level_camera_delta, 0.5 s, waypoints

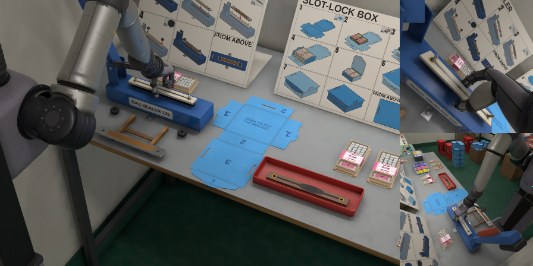R -142 1163 1491, -1 100 1, 51 0 86, 38, tips 12 14 104, 20 65 105, 6 65 106, -8 34 55. Camera 1239, -2 67 75, 100 3 0

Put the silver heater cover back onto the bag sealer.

R498471496500500500501t500500500i500500500m500500500r500500500
